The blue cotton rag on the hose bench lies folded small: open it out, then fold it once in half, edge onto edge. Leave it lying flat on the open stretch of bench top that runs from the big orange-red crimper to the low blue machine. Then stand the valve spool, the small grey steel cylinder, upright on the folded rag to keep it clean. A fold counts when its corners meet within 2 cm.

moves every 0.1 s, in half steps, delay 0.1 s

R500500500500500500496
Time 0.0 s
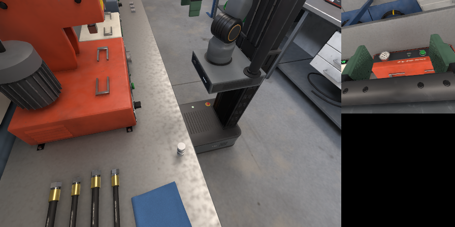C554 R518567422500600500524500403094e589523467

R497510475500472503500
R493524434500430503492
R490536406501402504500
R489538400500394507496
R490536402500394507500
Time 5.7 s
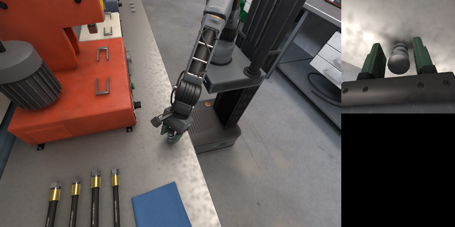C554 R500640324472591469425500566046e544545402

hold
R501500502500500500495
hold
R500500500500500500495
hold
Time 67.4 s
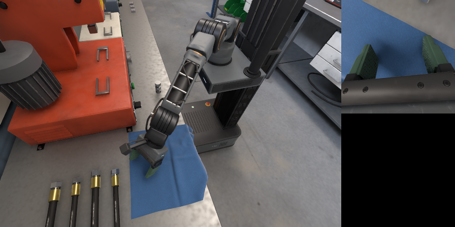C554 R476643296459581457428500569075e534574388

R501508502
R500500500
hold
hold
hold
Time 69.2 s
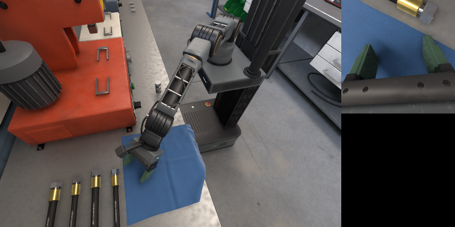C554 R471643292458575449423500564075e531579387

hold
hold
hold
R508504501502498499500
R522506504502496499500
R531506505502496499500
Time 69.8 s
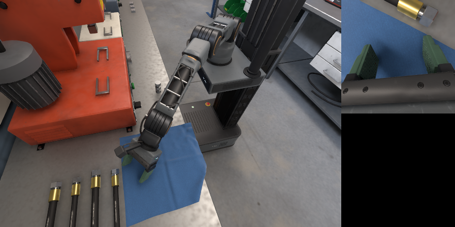C554 R470643292458574448422500563075e531579388

R535506507503496498500
R535506507503494498500
R535506507503494498500
R533506506503494498500
R533506506503494498500
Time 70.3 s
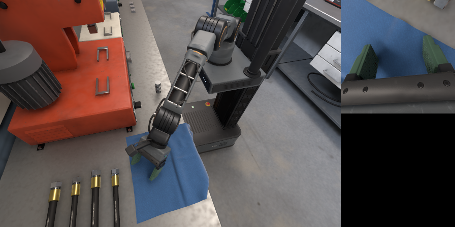C554 R480643294462576447419500559075e535570389

R535506507503496498500
R533506509503496498500
R535506507504494499500
R535506507504494499500
R535506507503494498500
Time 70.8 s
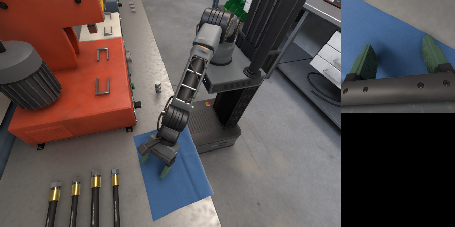C554 R487643295464577447417500556075e538565389

R533506509505496497500
R523506506503496498500
hold
hold
hold
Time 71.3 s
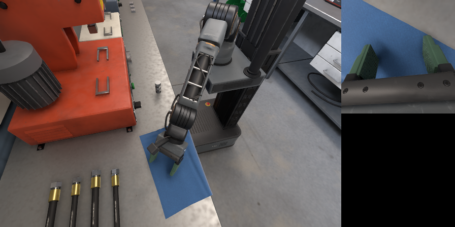C554 R494643297468578447415500552075e540562390

hold
hold
hold
hold
hold
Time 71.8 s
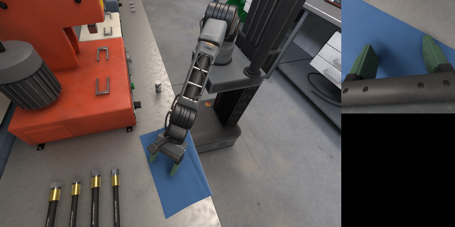C554 R494643297468578447415500552075e540562390

hold
hold
hold
hold
hold
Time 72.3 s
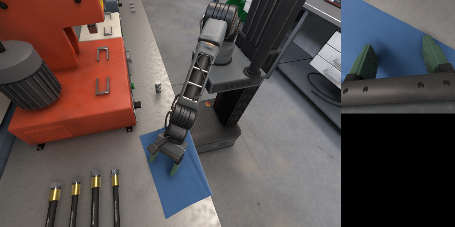C554 R494643297468578447415500552075e540562390

hold
hold
hold
hold
hold
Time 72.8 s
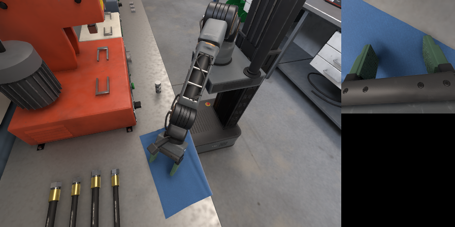C554 R494643297468578447415500552075e540562390

hold
hold
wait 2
R500506500
R489506498501502502500
R475504496501504502500
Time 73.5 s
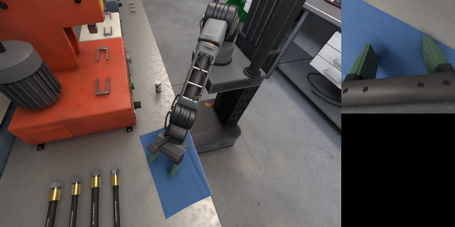C554 R494643297468578447415500552075e540562390

R467504494498506501500
R464506494498506501500
R465506493498506501500
R467504494498506501500
R467506494500506503500
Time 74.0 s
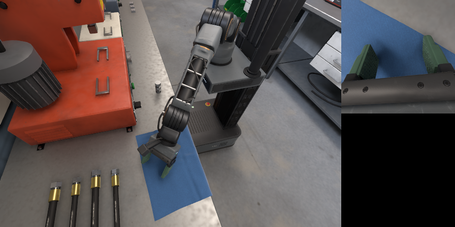C554 R485643295464577448418500557075e537567389

R464506494500504503500
R465506495498504501500
R465506495498506501500
R467504494500506503500
R465504493500506503500
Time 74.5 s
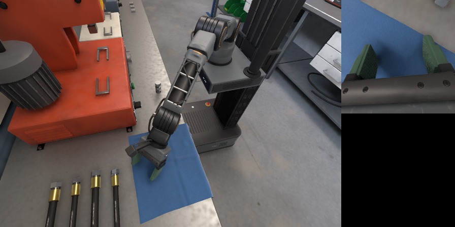C554 R477643293461576448420500560075e534573388

R464506494500506503500
R468506496498504501500
R479506498498502501500
hold
R497506500501502502500
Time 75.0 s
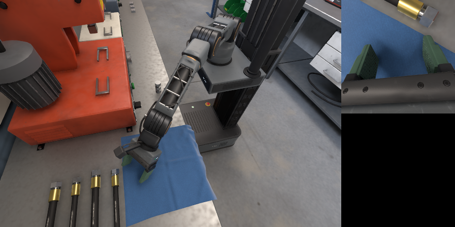C554 R470643292458575448422500563075e531580387

hold
R500506500
hold
hold
hold
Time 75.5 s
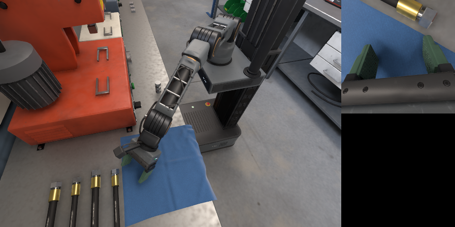C554 R470643292458575449423500564075e531580387

hold
R503476500500502500500
R510452503497506500490
R526446509486518498493
R542458515478530496487
R550466516473534497500
R549472514472532495500
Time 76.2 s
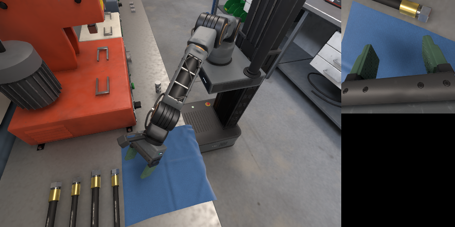C554 R475633293452571448432507573068e535568390

R546474514474530494488
R548472515472530495500
R550470516468532496500
R555474515465534495496
R560478516462536495500
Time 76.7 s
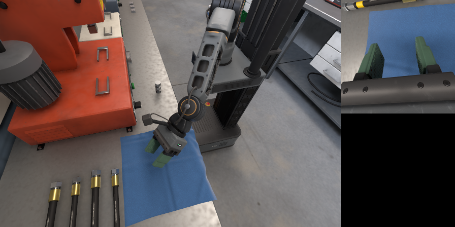C554 R488626298440559446455531584054e545554393

R561486518459538494500
R560498516456538497500
R559508515454536498500
R561512513454534498500
R559512515454534498500
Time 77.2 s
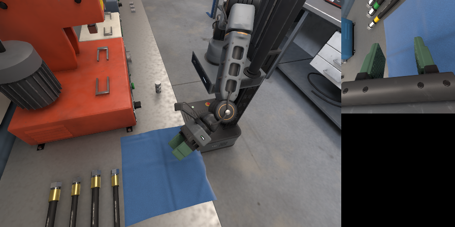C554 R505623302424541450484563576050e556550393

R559512515453532499500
R560512516452530502500
R562512515453528503500
R560514516453526503500
R559518515453524506500
